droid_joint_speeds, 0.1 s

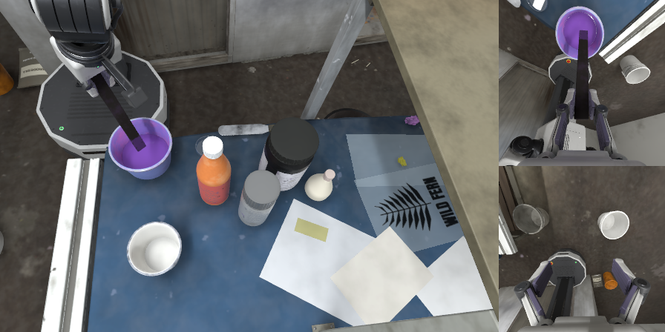R joints 133 0 58 0 -74 0, 679 -247 280, 0 0 -100, 0 -100 0, 96. L joints 143 12 78 2 -81 34, 558 295 282, -26 -23 -94, 65 -76 0, 21. Torso joints 530. Camera 926 480 718, -40 13 -91, 10 99 9

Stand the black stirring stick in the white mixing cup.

[0.00, 0.00, 0.00, 0.00, 0.00, 0.00, 0.00, -0.43, -0.19, -0.82, -0.16, 0.01, -0.29, 1.00, 0.000]
